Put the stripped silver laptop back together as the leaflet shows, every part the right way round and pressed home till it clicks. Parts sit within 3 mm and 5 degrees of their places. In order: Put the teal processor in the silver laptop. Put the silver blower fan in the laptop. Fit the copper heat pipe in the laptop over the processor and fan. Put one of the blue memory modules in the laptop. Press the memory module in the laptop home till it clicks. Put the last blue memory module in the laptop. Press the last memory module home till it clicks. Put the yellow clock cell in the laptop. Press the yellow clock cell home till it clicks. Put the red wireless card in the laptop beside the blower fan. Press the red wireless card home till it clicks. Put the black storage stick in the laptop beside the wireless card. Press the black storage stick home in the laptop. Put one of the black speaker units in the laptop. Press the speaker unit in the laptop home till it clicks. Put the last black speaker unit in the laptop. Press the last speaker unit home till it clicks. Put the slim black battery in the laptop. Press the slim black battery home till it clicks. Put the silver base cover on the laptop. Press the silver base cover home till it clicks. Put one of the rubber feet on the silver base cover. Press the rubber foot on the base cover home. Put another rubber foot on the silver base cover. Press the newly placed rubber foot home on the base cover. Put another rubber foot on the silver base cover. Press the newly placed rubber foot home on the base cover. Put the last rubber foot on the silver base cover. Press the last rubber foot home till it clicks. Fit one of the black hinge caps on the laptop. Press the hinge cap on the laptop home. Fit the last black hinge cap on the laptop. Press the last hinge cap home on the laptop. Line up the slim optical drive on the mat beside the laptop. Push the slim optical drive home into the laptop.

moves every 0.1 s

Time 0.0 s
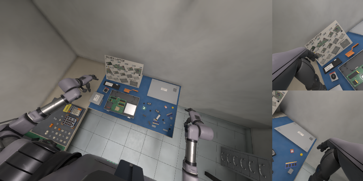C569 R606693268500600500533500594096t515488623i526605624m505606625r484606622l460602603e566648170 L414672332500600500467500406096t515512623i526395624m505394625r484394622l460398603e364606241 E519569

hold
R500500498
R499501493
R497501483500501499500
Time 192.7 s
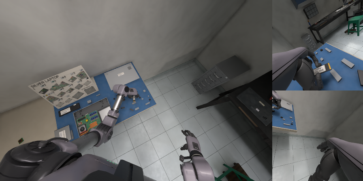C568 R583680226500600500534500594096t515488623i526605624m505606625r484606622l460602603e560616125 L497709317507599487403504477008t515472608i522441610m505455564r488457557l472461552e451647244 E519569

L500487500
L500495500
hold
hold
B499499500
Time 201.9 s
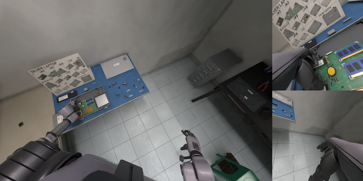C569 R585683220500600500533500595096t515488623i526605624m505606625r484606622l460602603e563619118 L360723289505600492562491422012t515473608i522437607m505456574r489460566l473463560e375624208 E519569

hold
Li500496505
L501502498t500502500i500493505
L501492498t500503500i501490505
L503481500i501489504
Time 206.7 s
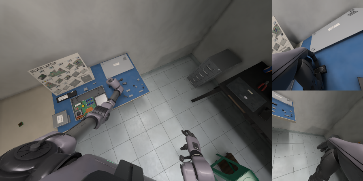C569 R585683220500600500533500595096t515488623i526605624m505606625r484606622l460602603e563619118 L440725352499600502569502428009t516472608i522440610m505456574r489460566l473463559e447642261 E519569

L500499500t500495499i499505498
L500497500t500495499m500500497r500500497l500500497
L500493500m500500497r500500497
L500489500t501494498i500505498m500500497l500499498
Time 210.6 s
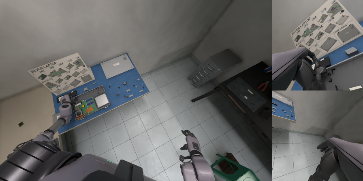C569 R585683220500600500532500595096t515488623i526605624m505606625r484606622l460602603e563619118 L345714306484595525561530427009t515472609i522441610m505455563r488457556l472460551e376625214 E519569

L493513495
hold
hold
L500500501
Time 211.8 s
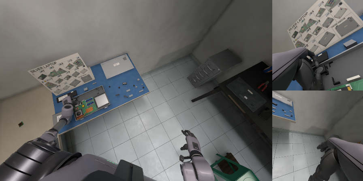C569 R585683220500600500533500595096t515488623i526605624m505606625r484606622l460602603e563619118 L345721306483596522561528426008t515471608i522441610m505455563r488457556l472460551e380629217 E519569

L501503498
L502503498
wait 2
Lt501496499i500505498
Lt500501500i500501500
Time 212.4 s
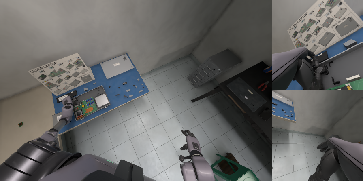C569 R585683220500600500533500595096t515488623i526605624m505606625r484606622l460602603e563619118 L345721305483596522561528426008t515471608i522440611m505455563r488457556l472460551e380629216 E519569

L501502498i500499500
hold
Lt500502500i500499500
L500500500t500503500i500495499m500501505r500502504l500502504
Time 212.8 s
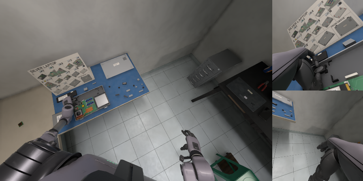C569 R585683220500600500533500595096t515488623i526605624m505606625r484606622l460602603e563619118 L345721305483596522561528426010t515472608i522438611m505455563r488457556l472460551e380630216 E519569

Lt500502500m500502507r500503506l500501504
Lt501500500m500501507r500502507l500501505
Lt501499500m500500506r500500506l500501505
Lr500500504
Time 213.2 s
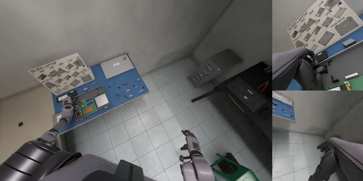C569 R585683220500600500533500595096t515488623i526605624m505606625r484606622l460602603e563619118 L345721305483596522561528426012t515473608i523434610m505457573r489460565l473462558e380630216 E519569

L501500499t500499500i500501500l500501503
L501500498m500500501
L501497497
L501493498
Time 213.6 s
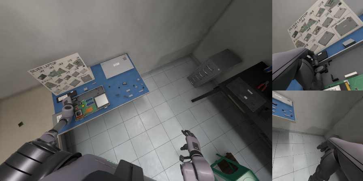C569 R585683220500600500533500595096t515488623i526605624m505606625r484606622l460602603e563619118 L345721304483596522561528426011t516472608i522435610m505457574r489460566l473463560e380629216 E519569

L501492499
L500496500
hold
hold
hold
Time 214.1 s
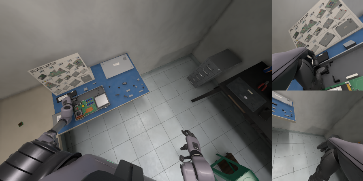C569 R585683220500600500533500595096t515488623i526605624m505606625r484606622l460602603e563619118 L345719304483596522561528426011t515472608i522435610m505457574r489460566l473463560e378628214 E519569

L497501506496501497500
L493501513493501494500
L491501516493500493500
L493503513494500494500
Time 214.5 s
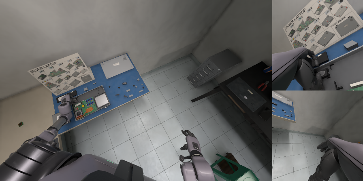C569 R585683220500600500533500595096t515488623i526605624m505606625r484606622l460602603e563619118 L344719307489598517562520424011t515472608i522435610m505457574r489460566l473463560e379629219 E519569

L497506507
L500507503499500499500
L500507499
L501507499t500500501
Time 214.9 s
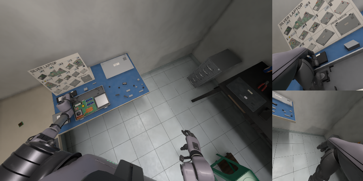C569 R585683220500600500533500595096t515488623i526605624m505606625r484606622l460602603e563619118 L343722310494599513562514423011t516472607i522435610m505457574r489460566l473463560e381630222 E519569

hold
hold
hold
L499505500495500499500t500501504
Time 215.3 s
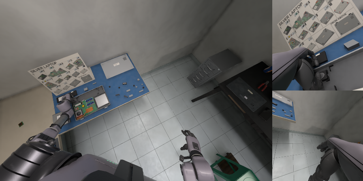C569 R585683220500600500533500595096t515488623i526605624m505606625r484606622l460602603e563619118 L343722309494599512562513423010t516471606i522435610m505457574r489460566l473463560e381630222 E519569

L499506500491500496500
L500507501489499495500t499502505
L500507499489499495500t499502505
L501507499492500497500t499501505
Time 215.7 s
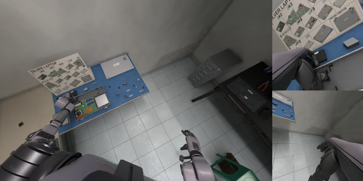C569 R585683220500600500533500595096t515488623i526605624m505606625r484606622l460602603e563619118 L343722310500600500563500422011t516472607i522435610m505457574r489460566l473463560e380629226 E519569

Lt499501505
hold
L501507497
L501506497t499504505i500497500
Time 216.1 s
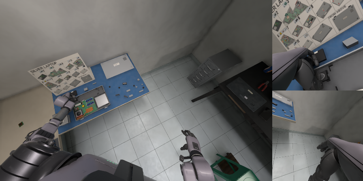C569 R585683220500600500533500595096t515488623i526605624m505606625r484606622l460602603e563619118 L343722310502600496562495422011t515472607i522435610m505457574r489460566l473463560e380629227 E519569

L501501498t500507505i501495500
L502496499t500508505
L506491499500502501500t500509504
L511487499501505501500t500507502
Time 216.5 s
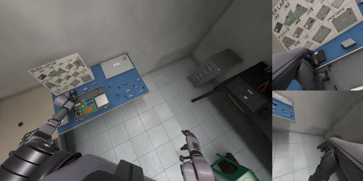C569 R585683220500600500533500595096t515488623i526605624m505606625r484606622l460602603e563619118 L344720309502600495562495421020t515479612i523430610m505457574r489460566l473463560e378627226 E519569

L518483499502509501500t500500497
L524481499503511500500t500497496
L525482498503512500500t500496497
L521485498502510500500
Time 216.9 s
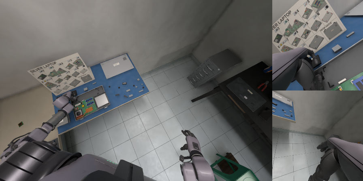C569 R585683220500600500532500595096t515488623i526605624m505606625r484606622l460602603e563619118 L354712309500600499548499412019t515477609i523430610m505457574r489460566l473463560e372621219 E519569

L513492499501506500500
hold
hold
hold
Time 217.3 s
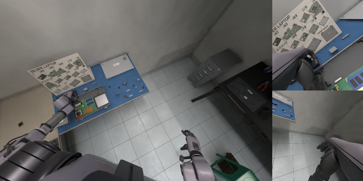C569 R585683220500600500533500595096t515488623i526605624m505606625r484606622l460602603e563619118 L356711309500600500545500411018t515477609i523430610m505457574r489460566l473463560e370619218 E519569

L511499505
L524499510500501500500
L539500515
L548501518501501500500
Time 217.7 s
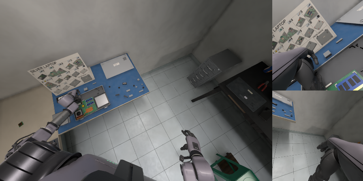C569 R585683220500600500533500595096t515488623i526605624m505606625r484606622l460602603e563619118 L364711312500600500544500410018t515477609i523430610m505457574r489460566l473463560e374623218 E519569

L555501522501502500500
L557500523
L558499523500502500500
L558500523500502500500
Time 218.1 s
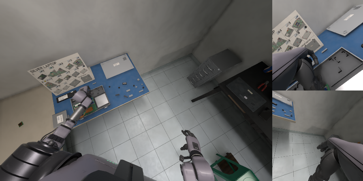C569 R585683220500600500533500595096t515488623i526605624m505606625r484606622l460602603e563619118 L388711321500600501542501409018t515477609i523430610m505457574r489460566l473463560e390637221 E519569

L558500523500502500500
L559500523501502500500
L557500523501502500500
L557500522500502500500
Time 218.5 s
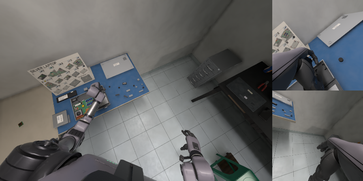C569 R585683220500600500533500595096t515488623i526605624m505606625r484606622l460602603e563619118 L414711332500600501539501408018t515477609i523430610m505457574r489460566l473463560e411648227 E519569

L558500523500502500500
L559500523500502500500
L559500523501502500500
L557500523501502500500
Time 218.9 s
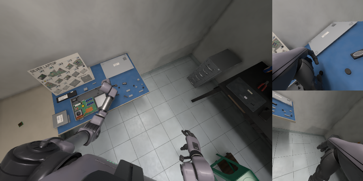C569 R585683220500600500533500595096t515488623i526605624m505606625r484606622l460602603e563619118 L439711341500600502537502407018t515477609i523430610m505457574r489460566l473463560e433651236 E519569

L558500523
L558499523501502500500
L555501521
L549504519500502499500
